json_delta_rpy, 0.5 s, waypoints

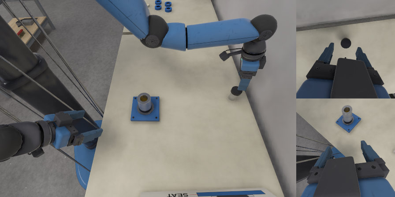R 238 27 172, 4 70 -71, 100 -5 0, 94. L 561 550 127, 16 6 -98, 34 -94 0, 72. Base. Camera 557 9 634, -40 39 -83, 76 64 -7

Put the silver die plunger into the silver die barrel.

{"right": {"position": {"x": -1.9, "y": -2.7, "z": 0.5}, "rotation": {"roll": 0.2, "pitch": -0.1, "yaw": 0.0}}, "left": {"position": {"x": 3.6, "y": -1.4, "z": -67.9}, "rotation": {"roll": 0.2, "pitch": 0.0, "yaw": 0.0}}, "base": {"forward": -0.3, "left": -0.5, "turn_left": 0.0}}
